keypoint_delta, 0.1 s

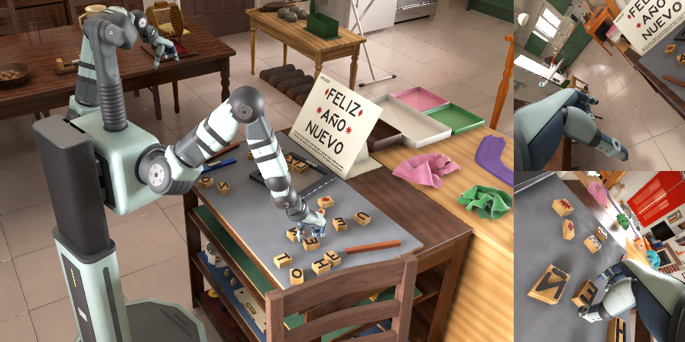R 165 1059 1241, 0 100 0, 96 0 28, 37, tips 12 6 105, 12 73 105, 5 37 62, -8 34 56. L -321 776 1864, 0 100 0, -70 0 -71, 60, tips 13 11 103, 13 -88 104, 5 -37 62, -8 -34 55. Base. Camera 1108, 0 55 83, 100 0 0

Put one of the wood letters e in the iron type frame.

R499515499500500498501500498t500500500i500500500m500500500r500500499 L500500500498500497504500503t500500500i500499500m500500500r500500500 B500500500
